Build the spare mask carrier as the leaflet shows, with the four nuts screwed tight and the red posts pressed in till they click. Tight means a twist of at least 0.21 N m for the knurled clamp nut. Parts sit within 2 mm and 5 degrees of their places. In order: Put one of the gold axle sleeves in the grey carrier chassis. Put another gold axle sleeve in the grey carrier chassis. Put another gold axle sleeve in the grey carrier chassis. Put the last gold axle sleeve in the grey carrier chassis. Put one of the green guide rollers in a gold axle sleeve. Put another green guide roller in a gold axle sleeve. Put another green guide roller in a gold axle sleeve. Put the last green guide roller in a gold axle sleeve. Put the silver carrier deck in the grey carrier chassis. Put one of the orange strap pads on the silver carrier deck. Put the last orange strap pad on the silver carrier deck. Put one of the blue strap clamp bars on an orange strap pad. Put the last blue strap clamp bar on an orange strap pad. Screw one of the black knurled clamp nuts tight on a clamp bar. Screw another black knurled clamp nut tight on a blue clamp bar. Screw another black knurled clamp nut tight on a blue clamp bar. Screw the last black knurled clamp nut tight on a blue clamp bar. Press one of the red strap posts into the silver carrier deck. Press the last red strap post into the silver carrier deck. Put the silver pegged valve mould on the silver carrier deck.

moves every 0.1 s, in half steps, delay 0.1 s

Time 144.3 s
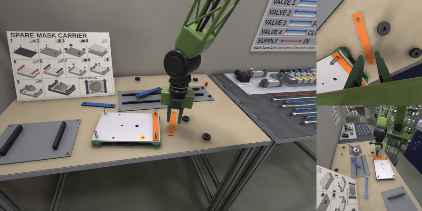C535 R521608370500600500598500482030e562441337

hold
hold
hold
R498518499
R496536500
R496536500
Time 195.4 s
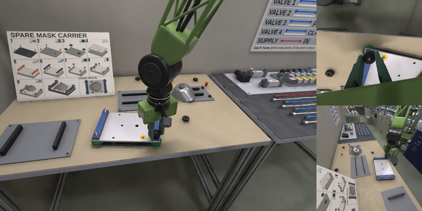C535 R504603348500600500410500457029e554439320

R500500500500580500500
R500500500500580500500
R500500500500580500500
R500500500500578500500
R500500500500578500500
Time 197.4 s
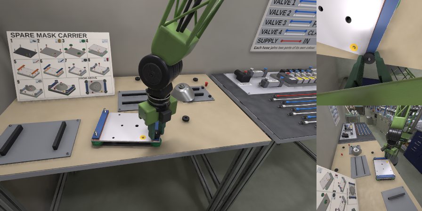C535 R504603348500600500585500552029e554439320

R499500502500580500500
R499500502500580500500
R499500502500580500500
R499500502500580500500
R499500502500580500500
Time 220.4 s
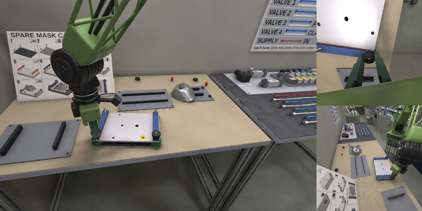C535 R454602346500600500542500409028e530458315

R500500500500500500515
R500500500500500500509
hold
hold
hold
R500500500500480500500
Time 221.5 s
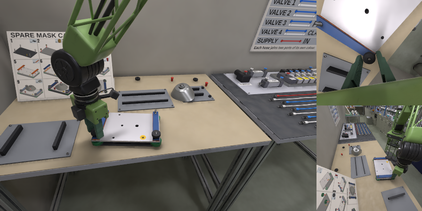C535 R454603347500600500584500445037e530458315

R500500500500420500500
R500502500500420500500
R500500500500422500500
R500500500500422500500
R500500500500420500500
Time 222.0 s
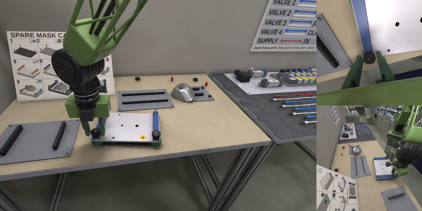C535 R454603347500600500598500517037e531458315

R500500500500420500500
R500500500500420500500
R502500501500420500500
R502500501501420498500
R500500500501422498500
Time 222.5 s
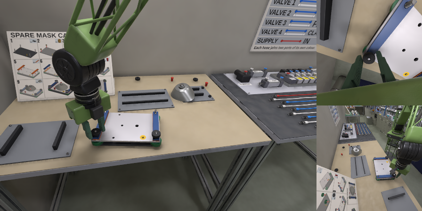C535 R454603347499600500559500581037e531458315

R498500499500422500500
R500500500500420500500
R502500501500420500500
R500500500498420499500
R500500500498420499500
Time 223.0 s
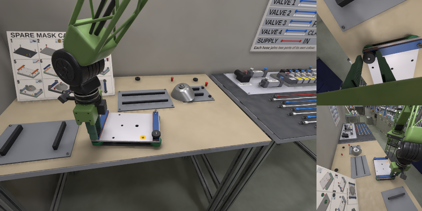C535 R454603347500600500488500599037e531458315

R499500502500420500500
R499500502500422500500
R500500500500422500500
R500500500500420500500
R500500500499420502500
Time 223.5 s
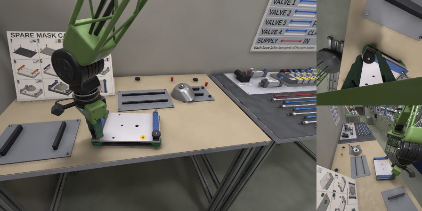C535 R454603347501600500423501564037e530459315

R500500500499420502500
R500500500500420500500
R498500499500418500500
R498500499500418500500
R500500500500418500500
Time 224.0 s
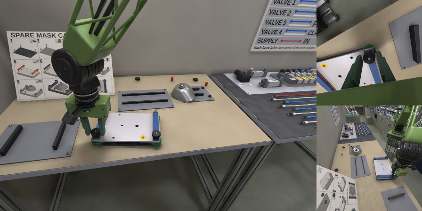C535 R454603347500600499400500493037e530459315

R500500500500418500500
R499500502500428500500
R500500500500450500500
R500500500500472500463
hold
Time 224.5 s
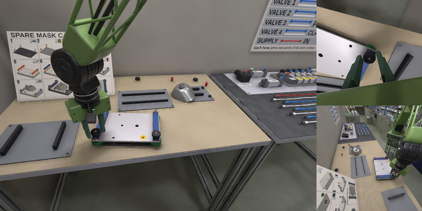C535 R454603347501600500423500436037e530459315

hold
hold
hold
hold
R502498501500516500500
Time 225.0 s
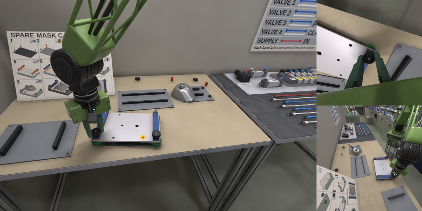C535 R454603347501600500425500434028e530459315

R502498501500548500500
R502498501500574500500
R502500501500582500500
R502500501500584500500
R502500501500584500500
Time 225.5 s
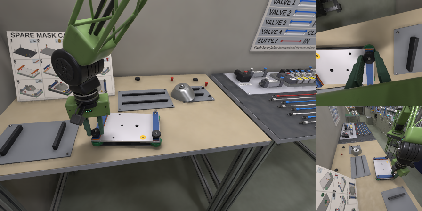C535 R454603347500600499401500483028e530459315

R500498500501582498500
R500498500501582498500
R500498500500580500500
R500498500500580500500
R500498500500580500500
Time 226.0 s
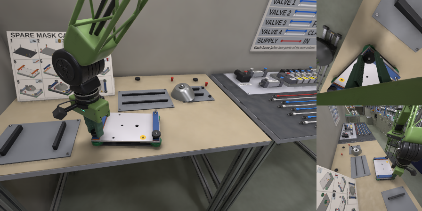C535 R454603347500600499418500557028e530459315

R500498500500580500500
R500498500500580500500
R500498500500580500500
R500498500500580500500
R499498502500580500500
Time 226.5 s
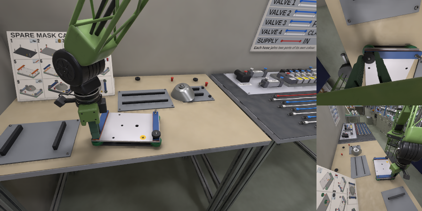C535 R454603347500600499480501598028e531459315

R499498502501580498500
R499500502501578498500
R499500502502578501500
R499500502502580501500
R499500502502580501500
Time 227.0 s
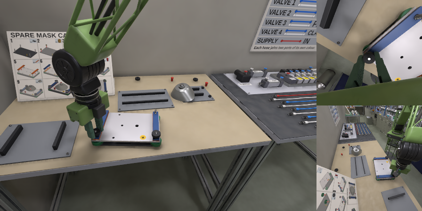C535 R454603346500600500552500586028e530459315

R499500502500580500500
R499500502500580500500
R499498502500580500500
R499498502501580498500
R499498502501580498500
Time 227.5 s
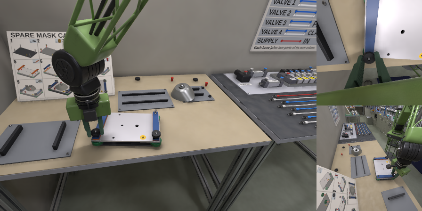C535 R454603346500600500596500526028e530458315

R499500502500580500500
R501500503500580500500
R501500503501580498500
R501500503501578498500
R501500503500578500500
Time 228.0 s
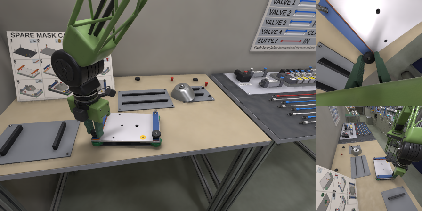C535 R454603346500600500588500453028e530459315

R501500503500580500500
R501500503501574498500
R501500503501554498500
R501500503500532500500
hold
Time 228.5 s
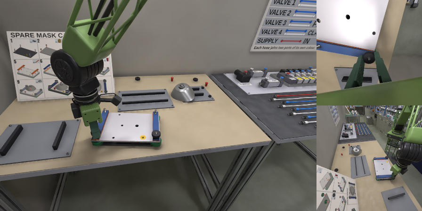C535 R454603346500600500543500409028e530459315

hold
R500500500500500500500
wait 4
R500500500500500500500
hold
hold
hold
R500500500500500500514
R500500500500500500509
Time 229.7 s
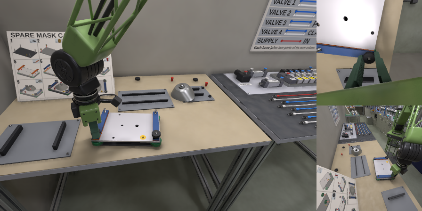C535 R454603346500600500541500409028e530459315

hold
hold
R500500500500486500500
R500500500500456500500
R502500501500430500500
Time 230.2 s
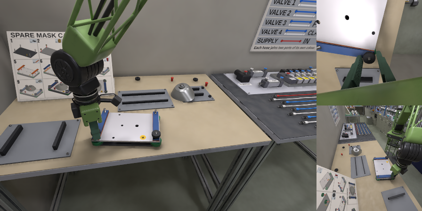C535 R454603346500600500549500413037e530459315

R502498501500422500500
R500498500500420500500
R500500500500420500500
R500502500500420500500
R502500501500420500500
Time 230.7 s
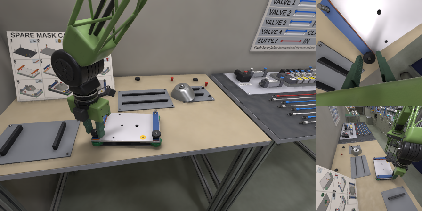C535 R454603347500600500595500469037e530459315

R500500500500420500500
R500500500500422500500
R500500500500422500500
R500500500500420500500
R500500500500420500500
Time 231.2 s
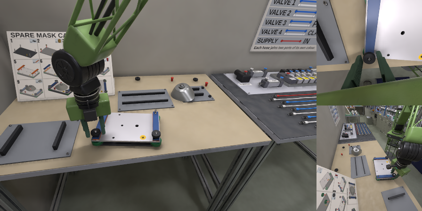C535 R454603347500600500591500542037e530458315

R500500500500420500500
R502500501500420500500
R502500501500422500500
R500500500500422500500
R500500500500420500500
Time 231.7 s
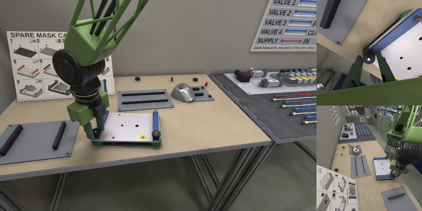C535 R454603347499600500537500593037e531458315

R500500500500420500500
R500500500500420500500
R500500500500420500500
R500500500500420500500
R500500500500420500500
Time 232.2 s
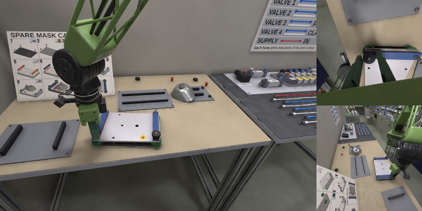C535 R454603347500600499463500593037e531459315

R500500500500422500500
R499500502500422500500
R499500502500420500500
R500500500500420500500
R500500500500420500500
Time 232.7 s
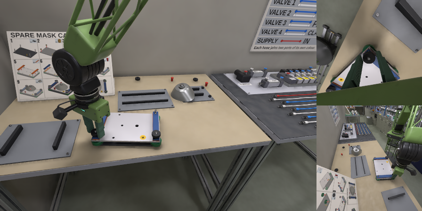C535 R454603347500600499409501542037e530459315

R500500500500418500500
R500500500500418500500
R498500499500418500500
R498500499500418500500
R500500500500424500500
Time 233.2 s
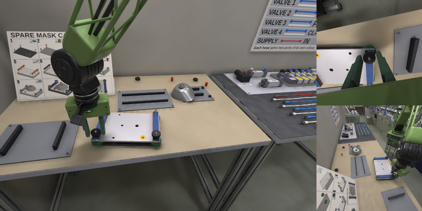C535 R454603347501600500406501467037e530459315

R500500500500444500500
R500500500499466502463
R500500500500484500500
R500498500500496500500
hold
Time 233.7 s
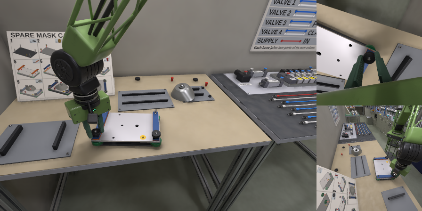C535 R454603347501600500425501434029e530459315

hold
hold
R500498500500508500500
R500498500500538500500
R500498500500568500500
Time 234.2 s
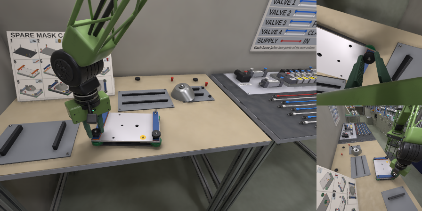C535 R454603347501600500421500439028e530459315

R502498501500582500500
R502498501500584500500
R500498500500582500500
R500498500500580500500
R500498500500580500500
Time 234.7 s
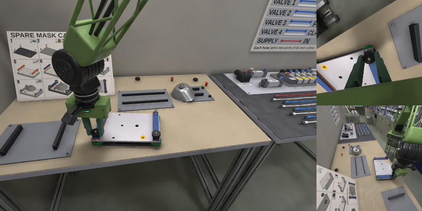C535 R454603347500600499402500518028e530459315

R500498500501580498500
R500498500501580498500
R500498500500580500500
R500498500500580500500
R500498500500580500500
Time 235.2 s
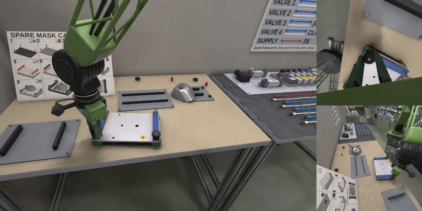C535 R454603347500600499441501581028e530459315

R500498500500580500500
R500498500500580500500
R500498500500580500500
R500498500500578500500
R500498500500578500500
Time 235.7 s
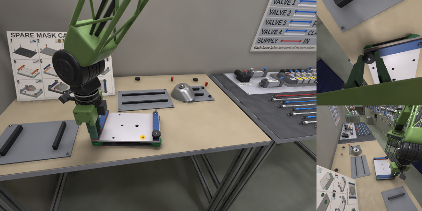C535 R454603346500600499505501600028e530459315

R500498500500580500500
R500498500501580498500
R500498500501580498500
R500498500500580500500
R499498502500580500500
